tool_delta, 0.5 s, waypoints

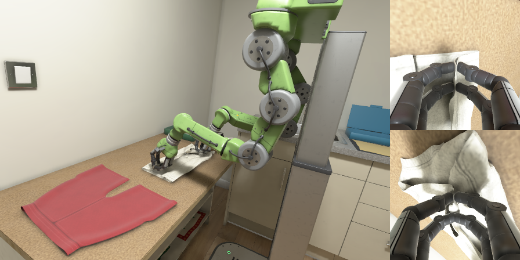R 68 426 1080, -40 89 22, 40 38 -83, 0, tips 18 -8 144, 18 6 142, -18 4 142, -18 -5 143. L -130 433 859, -41 89 22, -75 -46 48, 0, tips 18 8 143, 18 -6 142, -18 -7 143, -18 8 143. Base. Camera 466, 3 28 96, 100 -10 0

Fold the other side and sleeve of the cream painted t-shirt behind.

R503508498498501500500t501513493i500482490m500485491r500517490 L501489495499500500500t500489495i500516491m500519490r500481490 B500500500
